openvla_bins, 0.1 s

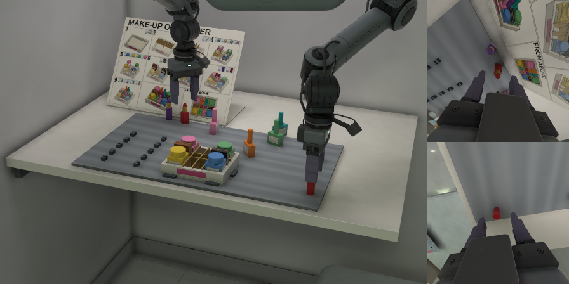R 244 72 1594, -3 91 40, 32 -38 87, 56. L -88 -135 1985, -3 92 40, 85 -19 49, 55. Base. Camera 767, 3 -92 -40

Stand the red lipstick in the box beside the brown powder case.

128 128 128 128 128 128 152 128 130 129 128 129 128 149 128 128 128
